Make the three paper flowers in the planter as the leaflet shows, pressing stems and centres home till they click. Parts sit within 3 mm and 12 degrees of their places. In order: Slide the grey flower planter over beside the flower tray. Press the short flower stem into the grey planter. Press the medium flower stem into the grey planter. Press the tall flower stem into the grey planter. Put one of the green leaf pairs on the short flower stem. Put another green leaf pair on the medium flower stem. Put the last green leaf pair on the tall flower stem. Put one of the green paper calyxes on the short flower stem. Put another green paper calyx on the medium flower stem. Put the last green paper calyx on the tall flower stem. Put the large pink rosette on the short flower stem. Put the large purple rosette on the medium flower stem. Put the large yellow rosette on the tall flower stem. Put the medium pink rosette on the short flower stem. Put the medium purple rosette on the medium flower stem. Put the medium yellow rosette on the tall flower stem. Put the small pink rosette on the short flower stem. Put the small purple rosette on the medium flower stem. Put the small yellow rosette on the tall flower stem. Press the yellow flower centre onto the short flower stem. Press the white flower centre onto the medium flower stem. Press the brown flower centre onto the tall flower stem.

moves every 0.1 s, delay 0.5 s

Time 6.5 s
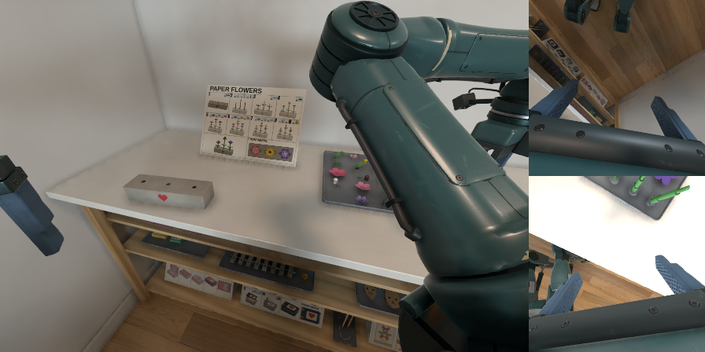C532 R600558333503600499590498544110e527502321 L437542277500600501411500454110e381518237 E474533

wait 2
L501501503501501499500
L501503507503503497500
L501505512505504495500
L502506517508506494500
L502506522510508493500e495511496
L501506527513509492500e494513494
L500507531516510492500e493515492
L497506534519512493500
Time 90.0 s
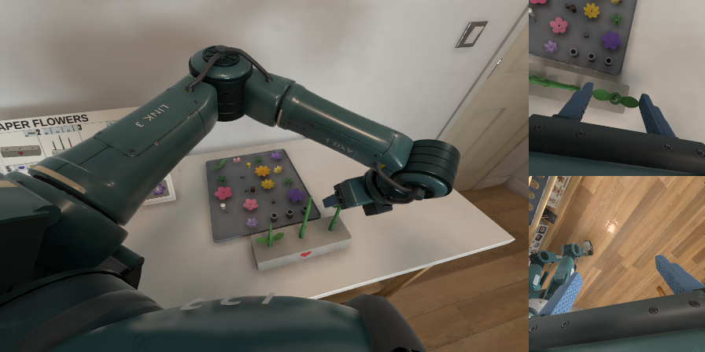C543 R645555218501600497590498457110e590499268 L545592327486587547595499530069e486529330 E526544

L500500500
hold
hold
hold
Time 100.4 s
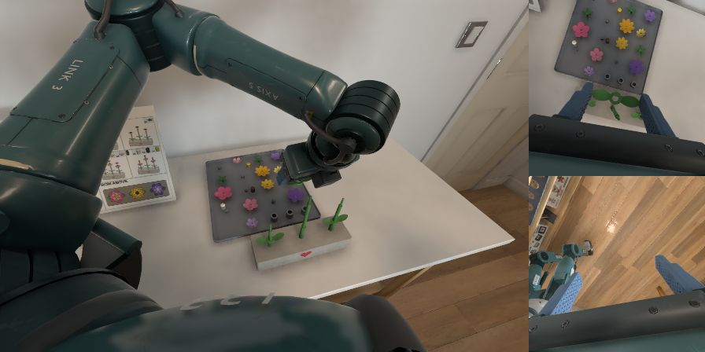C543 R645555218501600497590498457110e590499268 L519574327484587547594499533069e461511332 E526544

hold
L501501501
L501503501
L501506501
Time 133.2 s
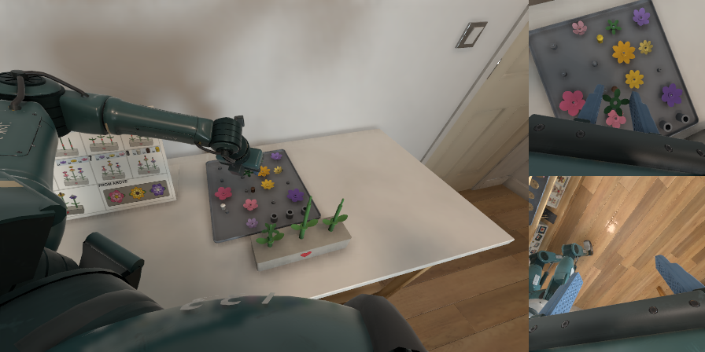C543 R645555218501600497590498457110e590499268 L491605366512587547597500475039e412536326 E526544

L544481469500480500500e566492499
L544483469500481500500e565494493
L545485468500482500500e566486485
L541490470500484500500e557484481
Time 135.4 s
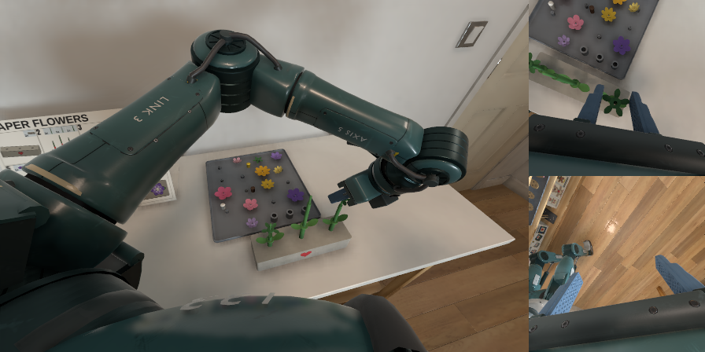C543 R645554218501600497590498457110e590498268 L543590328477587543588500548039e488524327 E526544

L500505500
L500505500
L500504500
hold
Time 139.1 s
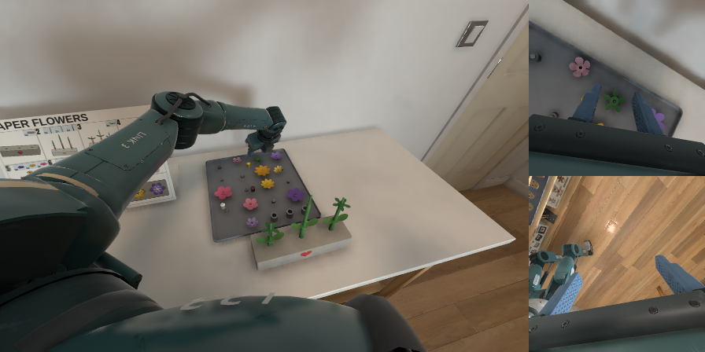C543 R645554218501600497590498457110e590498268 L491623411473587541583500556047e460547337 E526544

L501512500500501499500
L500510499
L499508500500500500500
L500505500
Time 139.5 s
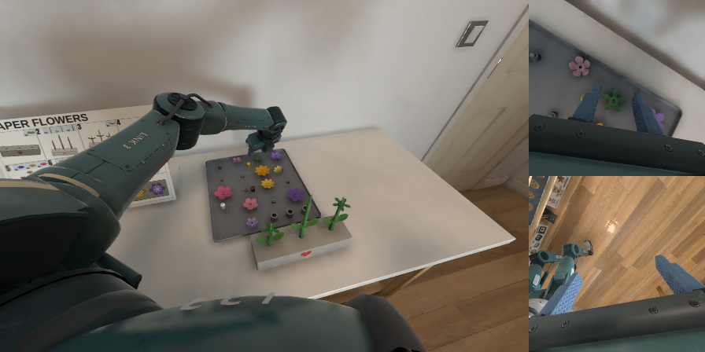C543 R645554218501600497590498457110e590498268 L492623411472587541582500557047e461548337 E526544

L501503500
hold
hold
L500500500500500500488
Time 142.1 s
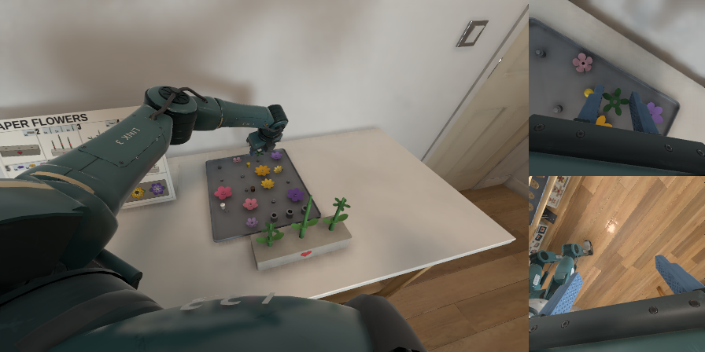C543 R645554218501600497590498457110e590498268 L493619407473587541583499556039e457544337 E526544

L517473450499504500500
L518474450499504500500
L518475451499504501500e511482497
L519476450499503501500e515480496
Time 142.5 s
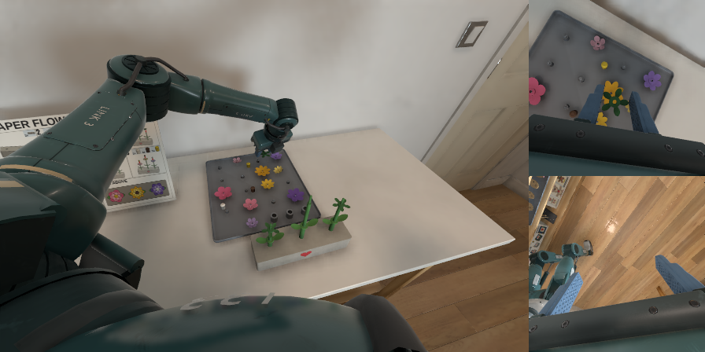C543 R645554218501600497590498457110e590499268 L500606389476587543586498551039e449532337 E526544

L518476450499503500500e516483496
L518476449499504500500
L518477449500504500500
L518480450500504501500
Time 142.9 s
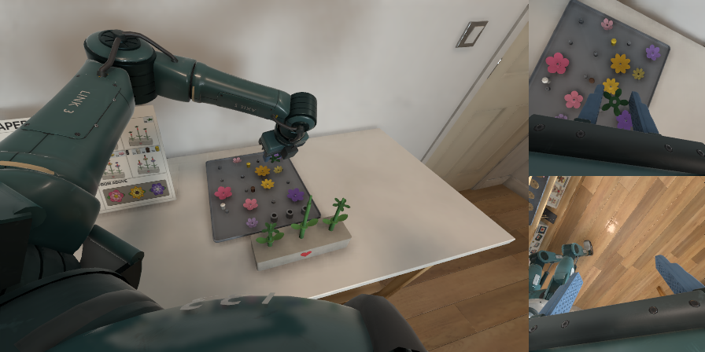C543 R645554218501600497590498457110e590499268 L507594368479587544589499545039e448524336 E526544

L517485454499503501500
L514491461499502500500
L509500473
L505507485
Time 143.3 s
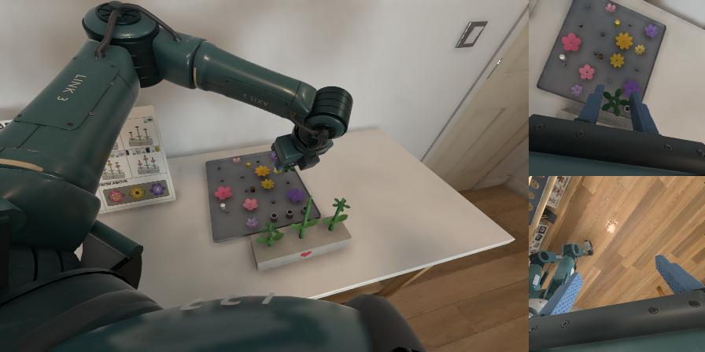C543 R645555218501600497590498457110e590499268 L515583346481587545591499540039e455517334 E526544

L502508494
hold
hold
hold
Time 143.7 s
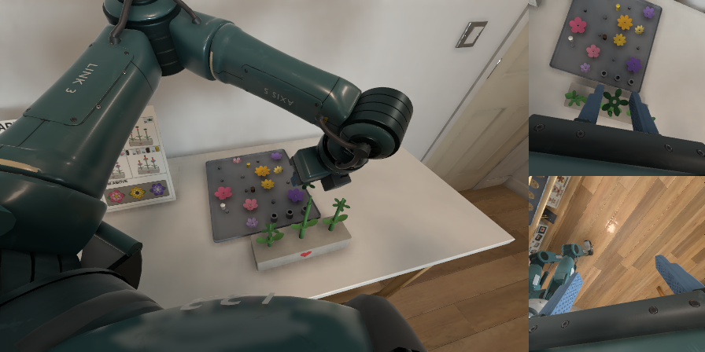C543 R645555218501600497590498457110e590499268 L522576327483587546593499536039e466512332 E526544

L500500500500491500500e506494496
L500500500500483500500e511487492
L500499500500487501500
hold
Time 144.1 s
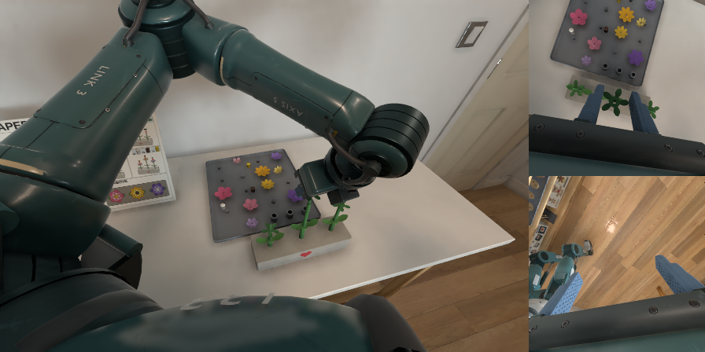C543 R645555218501600497590498457110e590499268 L523579323483587546593499536039e469513331 E526544

hold
hold
hold
L501501500500499499500
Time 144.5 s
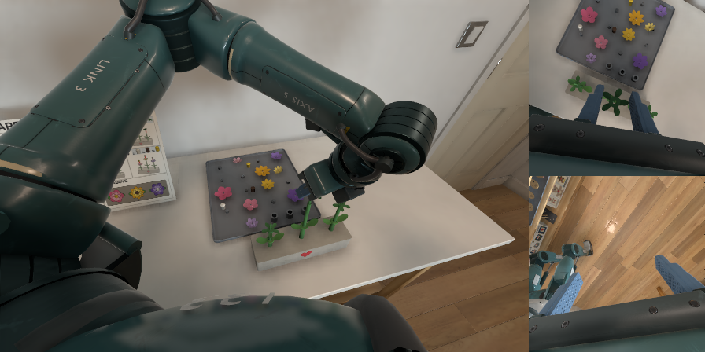C543 R645555218501600497590498457110e590499268 L523579323476587543587499550039e472510330 E526544

L500502500500498499500
L500503501
L500504500
L500506500
L500506500
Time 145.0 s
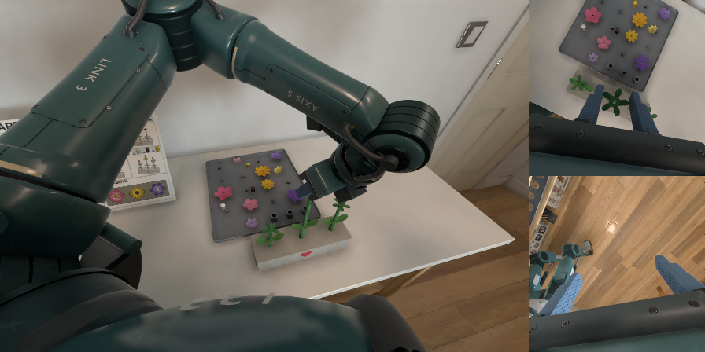C543 R645555218501600497590498457110e590499268 L523579322475587542586500551039e473510329 E526544

L500506500
L500506500
L500506500
L500505500
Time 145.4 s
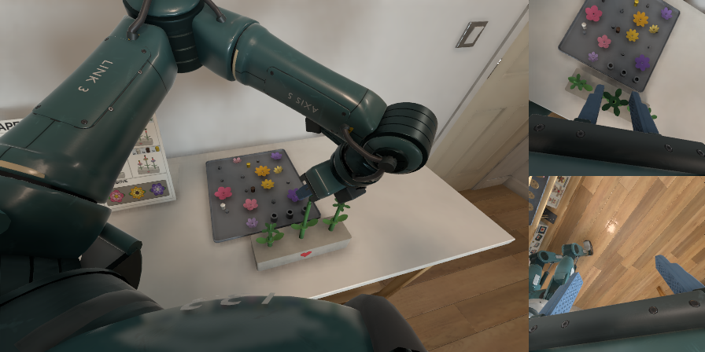C543 R645555218501600497590498457110e590499268 L523580323475587542585499552039e473511329 E526544

L500505500
L500506500
L500506500
L500505500
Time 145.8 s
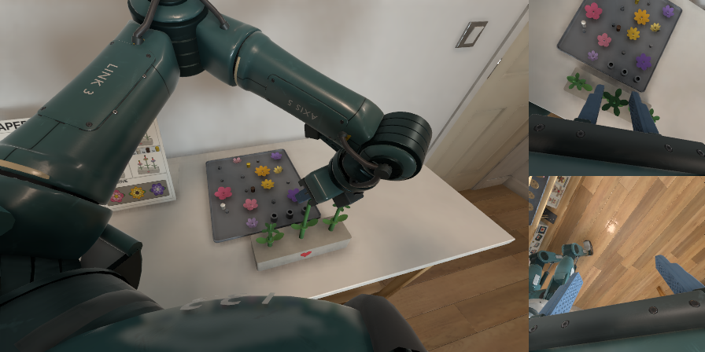C543 R645555218501600497590498457110e590499268 L523582323475587542585499552039e473512330 E526544

hold
L500501500
hold
hold
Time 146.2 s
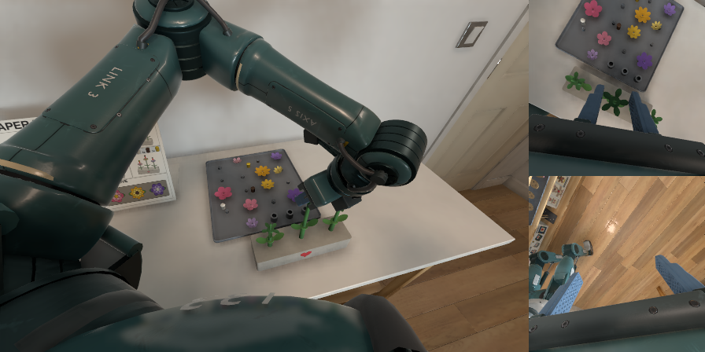C543 R645555218501600497590498457110e590499268 L523585323475587542585499552039e474514330 E526544

L500500500500500500514
L500500500500500500509
hold
hold
L497500502
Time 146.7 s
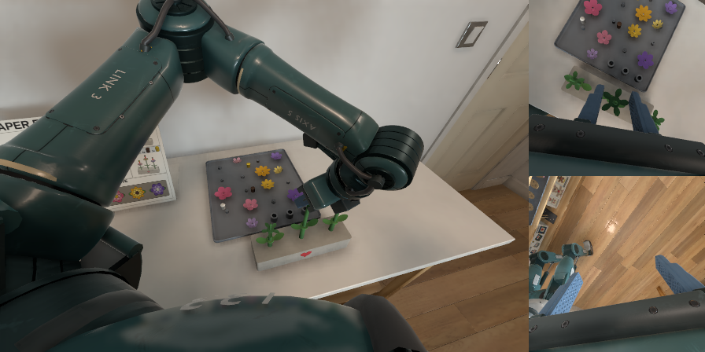C543 R645555218501600497590498457110e590499268 L523586323475587542585499552039e474514330 E526544

L487499508
L477501516500504500500e471495506
L467508525500514500500e454498508
L461515531500523500522e440504508
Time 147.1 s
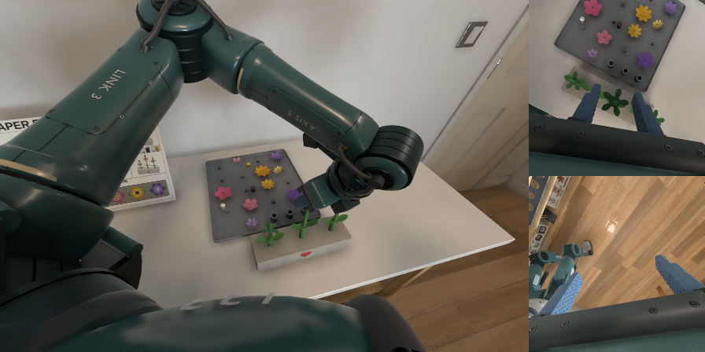C543 R645555218501600497590498457110e590499268 L523586323475587542585499552048e474514330 E526544

L459520533500527500500e432509504
L460521533500528500500e428512498
L462522533500528500500e426518491
L462523532500528500500e421533483
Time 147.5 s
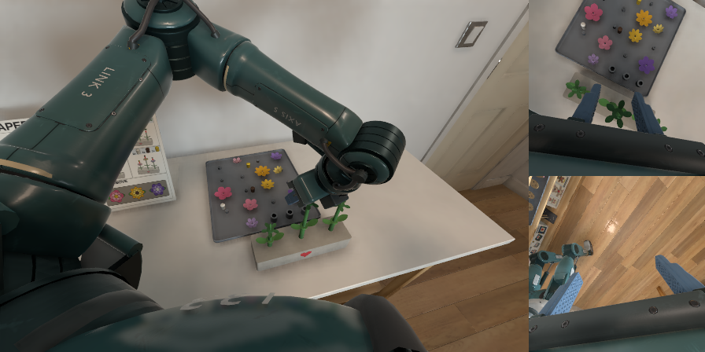C543 R645555218500600497590498457110e590499268 L518586326476587542586499550048e468513332 E526544

L461525532500528500500e421541473
L460525532501528500500e431537464
L461527531501528500500e443531461
L463528529501527500500e458522465
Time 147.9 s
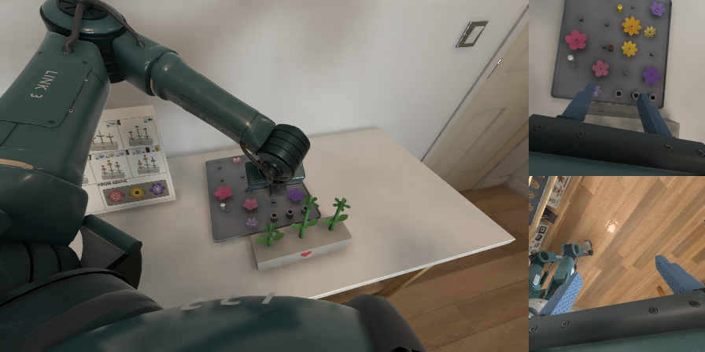C543 R645554218500600497590498457110e590499268 L501594341494587548599499514068e439517333 E526544

L468528525501523500500e475513476
L475526520501518500500e487509487
Re500500500 L485522512500510501500e496508495
L493517506500504501500
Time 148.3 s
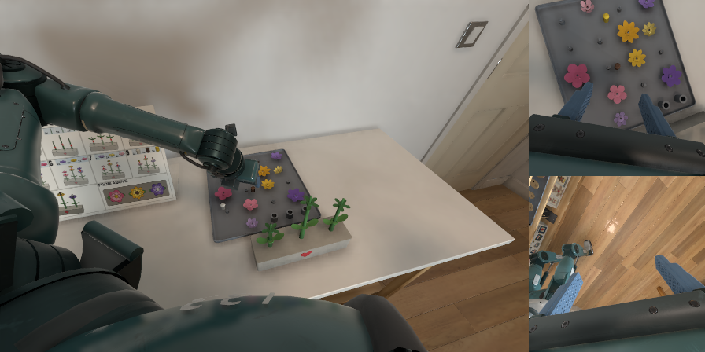C543 R645555218500600497590498457110e590499268 L484605355515587546596499472070e406532322 E526544

L498509502
hold
hold
L500505501
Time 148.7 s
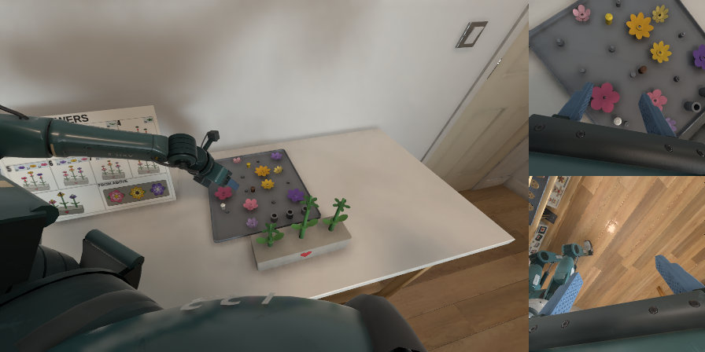C543 R645554218500600497590498457110e590499268 L469618367530587539580499440070e394539311 E526544

L500511501
L501514500
L501513500
L500510501
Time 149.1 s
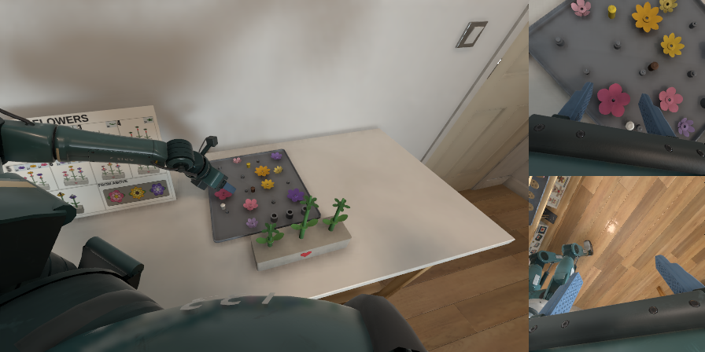C543 R645555218501600497590498457110e590499268 L468622367530587538579500438070e394540311 E526544

L500507501
L500504500
L500503500
hold
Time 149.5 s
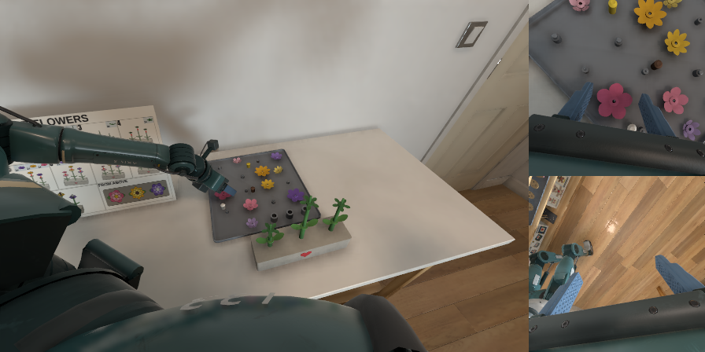C543 R645555218501600497590498457110e590499268 L468626368530587538579500438070e395541312 E526544

hold
L500500500500499500484
hold
hold
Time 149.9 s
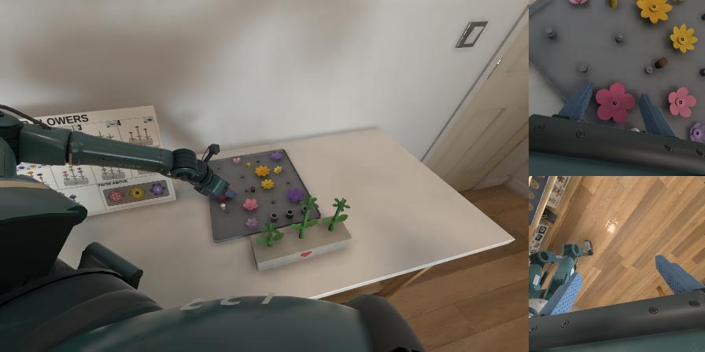C543 R645555218501600497590498457110e590499268 L468629368530587538579500438070e397542314 E526544

hold
L500499500
L500496500
L500493500
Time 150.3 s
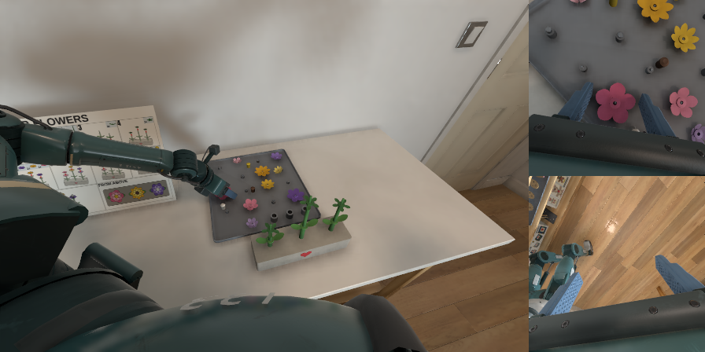C543 R645555218501600497590498457110e590499268 L468630368530587538579500439067e397542314 E526544

L500490500
L500488499
L500489499
L500491500
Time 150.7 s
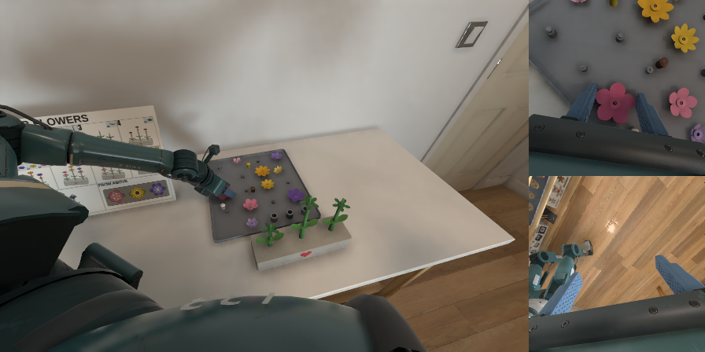C543 R645555218501600497590498457110e590499268 L468629368530587538579500439057e397542314 E526544

L500494500
L500498500
hold
hold
